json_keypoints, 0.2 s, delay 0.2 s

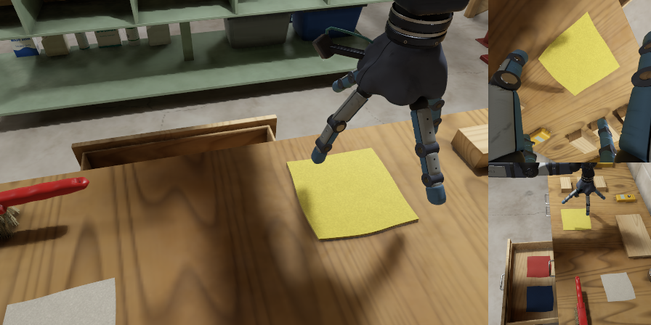R 558 -239 1025, 0 0 -100, 30 95 0, 150, tips 0 -86 147, 115 0 129, 0 86 147, -114 0 129. Base. Camera 755 -596 1355, -58 40 -71, 57 82 -1
{"arm": {"points": [557.8, -238.7, 1144.9, 532.6, -320.0, 1024.9, 583.5, -157.7, 1024.8], "thumb": [0.0, -85.9, 146.6], "index": [114.9, 0.0, 128.8], "middle": [0.1, 85.6, 146.7], "ring": [-114.4, 0.0, 129.5]}, "base": [0.0, 0.0, 0.000]}

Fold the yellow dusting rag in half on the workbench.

{"arm": {"points": [552.4, -236.7, 1122.2, 489.0, -293.5, 1002.3, 615.9, -180.3, 1002.1], "thumb": [0.0, -85.8, 146.7], "index": [115.1, 0.0, 129.2], "ring": [-114.3, 0.0, 129.6]}, "base": [-0.1, -0.1, 0.000]}
